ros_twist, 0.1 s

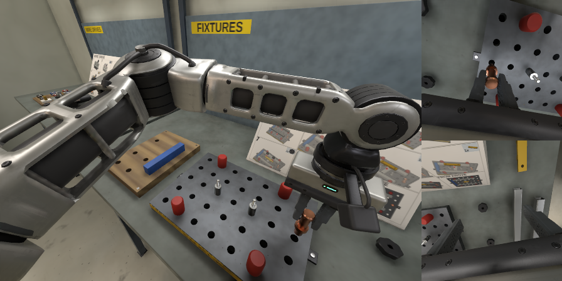R 432 -340 216, 0 0 -100, -20 -98 0, 110. L 341 -89 110, 0 0 -100, 29 96 0, 21. Base. Head 19 34. Camera 124 29 397, 78 27 -56, 32 -95 0

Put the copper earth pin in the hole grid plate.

right_twist: {linear: {x: 0.000, y: 0.000, z: 0.000}, angular: {x: 0.00, y: 0.00, z: 0.00}}
right_gripper: {position: 0.110}
left_twist: {linear: {x: -0.003, y: 0.004, z: -0.031}, angular: {x: 0.00, y: 0.00, z: 0.00}}
left_gripper: {position: 0.010}
cmd_vel: {linear: {x: 0.000, y: 0.000}, angular: {z: 0.00}}
head: {pan: 0.00, tilt: 0.00}
